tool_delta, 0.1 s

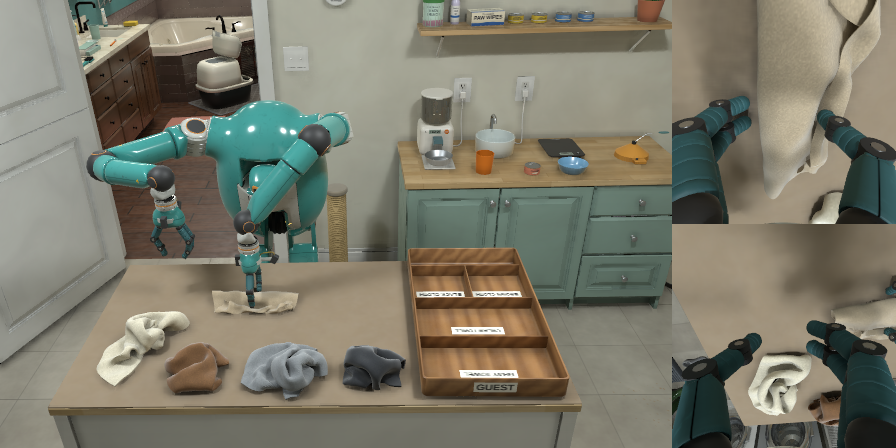R -500 925 1530, 0 100 0, 100 0 -10, 47, tips 0 -33 146, 12 31 147, -12 32 147. L -278 1057 1488, 0 100 -8, 1 -8 -100, 70, tips 0 44 146, 12 -43 147, -12 -43 146. Base. Camera 1878, -2 48 87, 100 3 0

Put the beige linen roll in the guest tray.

R500500500500500500501t500500500i500500500m500501500 L500502500500500500495t500499500i500501500m500501500 B500500500
